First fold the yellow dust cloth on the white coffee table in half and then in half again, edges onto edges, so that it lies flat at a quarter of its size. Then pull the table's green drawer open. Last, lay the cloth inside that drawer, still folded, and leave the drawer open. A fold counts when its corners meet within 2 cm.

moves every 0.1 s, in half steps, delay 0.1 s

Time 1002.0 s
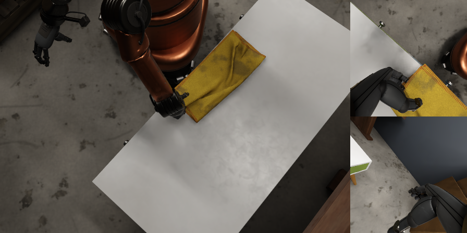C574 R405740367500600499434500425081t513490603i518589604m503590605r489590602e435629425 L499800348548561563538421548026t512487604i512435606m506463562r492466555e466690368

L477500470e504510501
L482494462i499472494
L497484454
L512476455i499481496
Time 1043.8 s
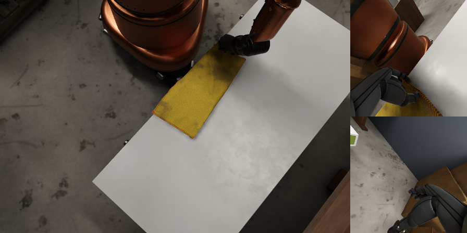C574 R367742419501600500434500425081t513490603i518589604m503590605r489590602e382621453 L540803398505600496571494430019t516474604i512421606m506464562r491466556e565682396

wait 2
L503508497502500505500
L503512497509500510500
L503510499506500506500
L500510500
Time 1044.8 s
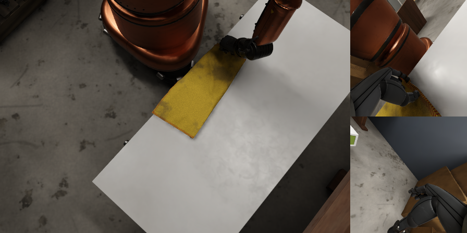C574 R367742420501600500434500425081t513490603i518589604m503590605r489590602e382621453 L540804397500600500572499430017t516473604i513422606m506464562r491466556e565685397

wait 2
Lt499511500
Lt497524500
Lt496530501
Lt497524502
Lt497519501
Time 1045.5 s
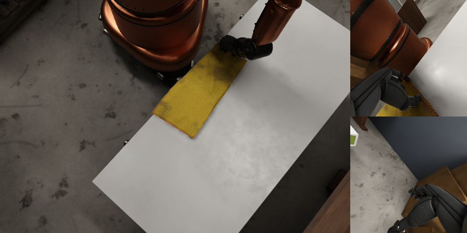C574 R367742420501600500434500425081t513490603i518589604m503590605r489590602e382621453 L540804398500600500572500430032t514488605i513424606m506464562r491466556e565685397

Lt498516498
hold
Lt500509498
hold
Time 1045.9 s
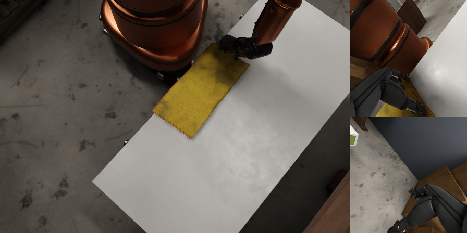C574 R367742420501600500434500425081t513490603i518589604m503590605r489590602e382621453 L540804398500600500571500430046t511502605i513424606m506464562r491466556e565685397

hold
L501510496497500497500
L499510496495500496500
hold
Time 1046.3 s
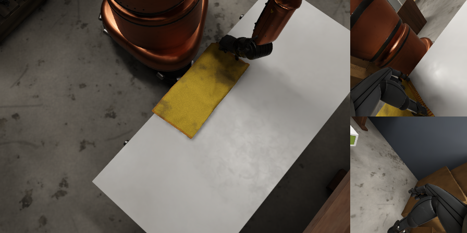C574 R367742420501600500434500425081t513490603i518589604m503590605r489590602e383621453 L540804398501600499571498430049t511505605i513423606m506464562r491466556e565684397

hold
hold
hold
L499510497497498497500t499506498
Lt499509497
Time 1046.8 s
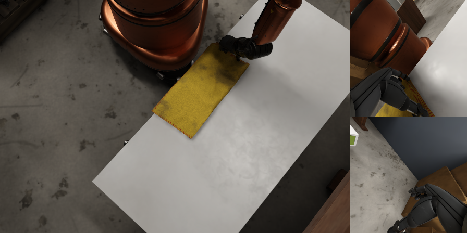C574 R367742420501600500434500425081t513490603i518589604m503590605r489590602e383621453 L540804397501600499571499430051t512507604i513422606m506464562r491466556e565685397

hold
hold
hold
hold
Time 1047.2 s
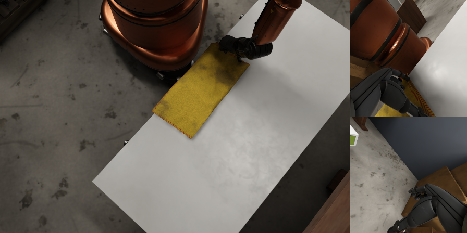C574 R367742420501600500434500425081t513490603i518589604m503590605r489590602e382621453 L540804397501600499572499430060t511515601i514422606m506464562r491466556e565685397

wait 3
L498506499492500493500
L498504499489500490500
hold
L498508499
